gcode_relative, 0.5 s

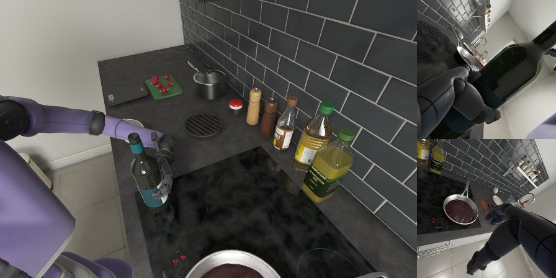R 413 30 359, 0 0 -100, 100 0 0, 83, tips 17 -11 104, 26 92 107, 7 92 107. L 367 330 104, -29 -96 0, -96 29 1, 61, tips 17 -8 105, 26 -85 107, 7 -85 107. Camera 689 54 629, -29 68 -68, 94 35 -4

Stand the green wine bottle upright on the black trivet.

T1 G91 G1 X0.0 Y0.1 Z0.0
T2 G91 G1 X0.2 Y0.0 Z36.3 A0.0 B0.0 C0.0 S45.3
